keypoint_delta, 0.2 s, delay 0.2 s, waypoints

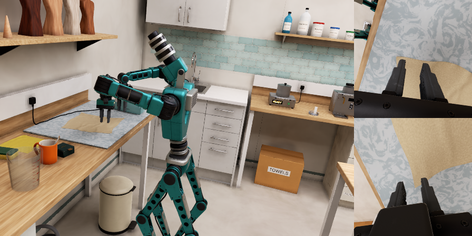R -305 596 1940, 1 100 0, -97 1 26, 30. L -357 593 1672, 1 100 -6, -100 1 -1, 28. Camera 677, 3 30 95, 99 -10 0

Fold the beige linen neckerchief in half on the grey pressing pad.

R494522516500499506497499494 L514523524499501514499501506
